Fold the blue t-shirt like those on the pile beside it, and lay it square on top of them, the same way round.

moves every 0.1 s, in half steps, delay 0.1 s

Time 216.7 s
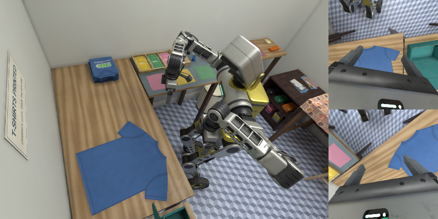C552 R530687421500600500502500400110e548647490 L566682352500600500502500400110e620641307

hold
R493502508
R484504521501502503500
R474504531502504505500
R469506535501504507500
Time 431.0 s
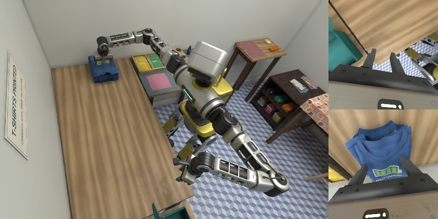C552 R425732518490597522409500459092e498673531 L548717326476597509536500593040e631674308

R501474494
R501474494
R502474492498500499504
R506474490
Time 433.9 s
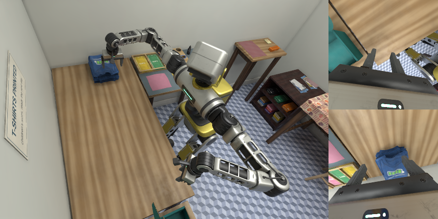C552 R446710491491598518407498464100e500672532 L548717326476597509536500593040e631674308

R548494447503506502500
R544496449502506501500
R540496456502506501500
R537494461502506501500
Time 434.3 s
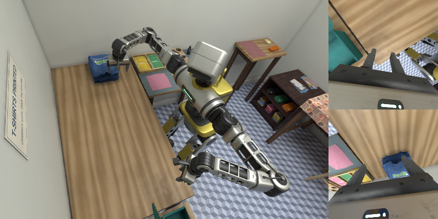C552 R456709480490597521405497468100e497671530 L548717326476597509536500593040e631674308

R530494466
R524496472500504500500e488486489
R514498483
hold
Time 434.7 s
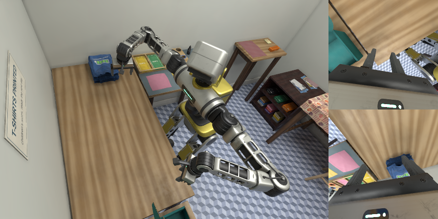C552 R463708474490597522404497471100e494669528 L548717326476597509536500593040e631673308

R500502500500500500500
hold
hold
hold
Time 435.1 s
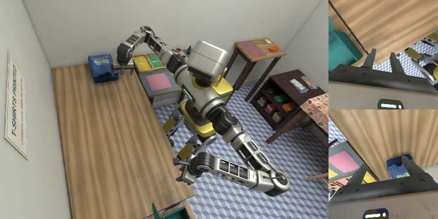C552 R463708473490597522404497471100e493668527 L548717326476597509536500593040e631673308

R500500500
hold
hold
hold
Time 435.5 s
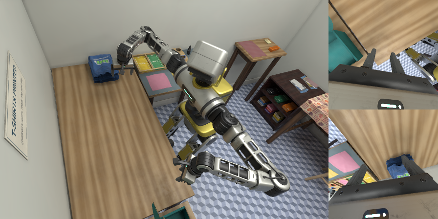C552 R463708473490597522404497471100e493668527 L548717326476597509536500593040e631673308

done
